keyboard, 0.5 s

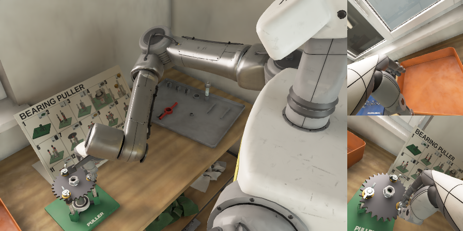R -245 701 587, -1 100 -1, -61 0 79, 4, tips 16 35 134, 20 64 135, 7 47 71, -11 45 63. L -447 513 244, 0 100 0, 95 0 -32, 104, tips 9 10 133, 25 -112 135, 6 -113 135, -11 -113 131. Base. Camera 854, 0 63 78, 100 0 0

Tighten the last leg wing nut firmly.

R> d1 e32 x4 thumb 1 -1 1 middle 0 1 -3 ring 0 1 -1
